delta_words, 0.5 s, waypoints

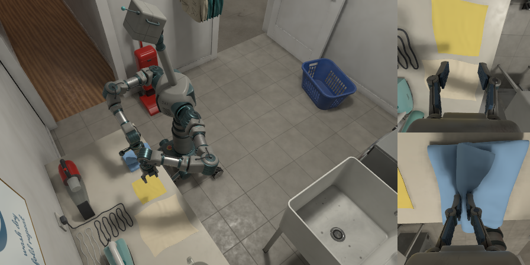R -367 1511 944, 1 100 1, -55 0 83, 8. L -259 1385 735, 0 100 -1, 83 1 55, 55. Base. Camera 2310, 0 80 60, 100 0 0

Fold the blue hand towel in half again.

R right 9 down 1 near 13 tipaway 0 open 49 B500500500
